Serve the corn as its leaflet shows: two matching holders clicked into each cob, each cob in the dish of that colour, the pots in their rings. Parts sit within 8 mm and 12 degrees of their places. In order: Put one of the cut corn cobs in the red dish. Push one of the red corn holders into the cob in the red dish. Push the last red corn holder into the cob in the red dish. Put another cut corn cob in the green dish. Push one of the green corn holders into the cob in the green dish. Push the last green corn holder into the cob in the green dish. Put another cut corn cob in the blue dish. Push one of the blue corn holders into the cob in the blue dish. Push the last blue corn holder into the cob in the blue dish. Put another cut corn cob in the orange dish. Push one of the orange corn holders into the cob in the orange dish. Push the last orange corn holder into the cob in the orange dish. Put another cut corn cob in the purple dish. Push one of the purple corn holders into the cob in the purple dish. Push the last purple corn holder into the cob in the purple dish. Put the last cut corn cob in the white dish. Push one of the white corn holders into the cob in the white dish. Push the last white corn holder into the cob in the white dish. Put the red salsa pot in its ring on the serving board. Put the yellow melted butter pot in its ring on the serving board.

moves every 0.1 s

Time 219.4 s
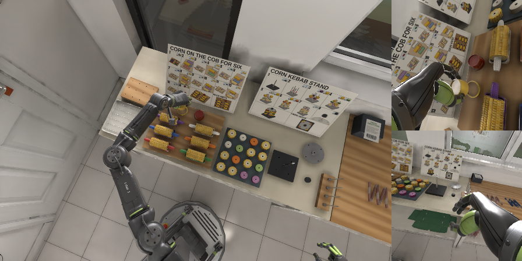C575 R625747187464585537548483586028t515525624i523568625m506568625r490540566l479539559e597708080 L475764354492598516410500456039t515480624i524428625m506423626r490457556l478458550e420707274

L501498498
hold
L500498499
hold
hold
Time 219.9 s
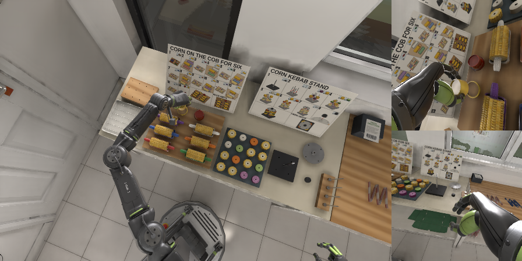C575 R625747187464585537548483586028t515525624i523568625m506568625r490540566l479539559e597708080 L475764354492598516410500456039t515480624i524428625m506423626r490457556l478458550e420707274

L500506497
L500515496501501501500
L500520497
L500521498501500500500
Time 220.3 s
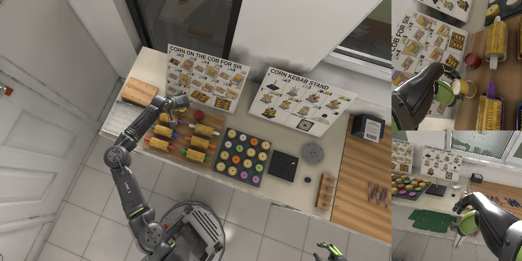C575 R625747187464585537548483586028t515525624i523568625m506568625r490540566l479539559e597708080 L476768353491598517410499457039t515480624i524428625m506423626r490457556l478458550e420709275

L499518499
L500513499
L500508499e503499502
L500505498
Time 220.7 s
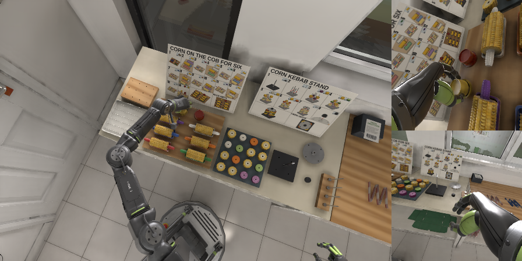C575 R625747187464585537548483586028t515525624i523568625m506568625r490540566l479539559e597708080 L476777353492598517410500457039t515480624i524428625m506423626r490457556l478458550e421710275

L500503499
L500503499
hold
L499500499
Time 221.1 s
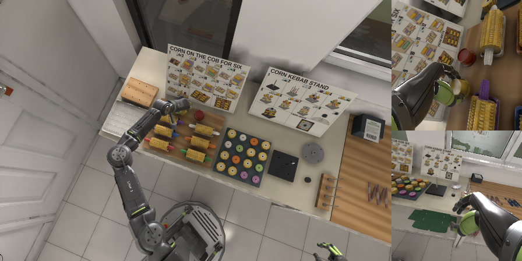C575 R625747187464585537548483586028t515525624i523568625m506568625r490540566l479539559e597708080 L476778353492598517410500456039t515480624i524428625m506424626r490457556l478458550e422710275

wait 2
Lt501490498i499505499m500505498
Lt500501500i500501500m500501500
L499499499t500502500i500498500m500498500
Lt500504500i500496500m500496500
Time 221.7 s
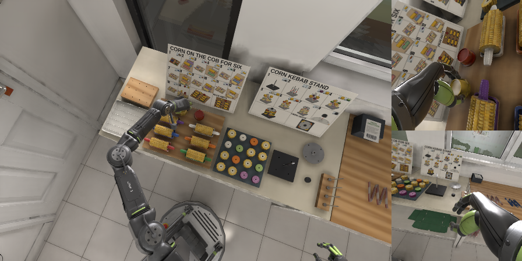C575 R625747187464585537548483586028t515525624i523568625m506568625r490540566l479539559e597708080 L476778353492598517410500456043t515482624i524426625m506422625r490457556l478458550e422710275

Lt500510500i500488500m500490500r500501502l500501501
Lt500509500i500489500m500491500r501503503l501502505
Lt500506500i500493500m500497500r500502506l500501504
Lt500501500r500501504l501502504
